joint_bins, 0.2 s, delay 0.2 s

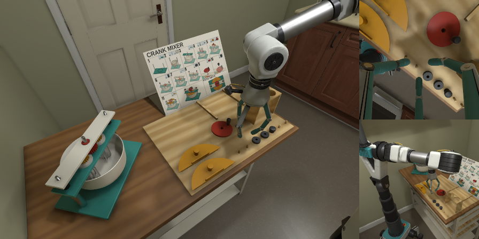R joints 64 100 -91 132 -106 67 -37, 237 -380 94, 1 0 -100, -30 -95 0, 44, tips 0 -29 200, 24 15 200, -24 14 199. Torso joints 490. Base. Camera 216 132 616, 35 -62 -70, -89 -45 -5

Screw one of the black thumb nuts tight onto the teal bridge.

122 125 120 122 121 115 125 64 128 128 128 128 128 128 128 128 128 128 128 128 128
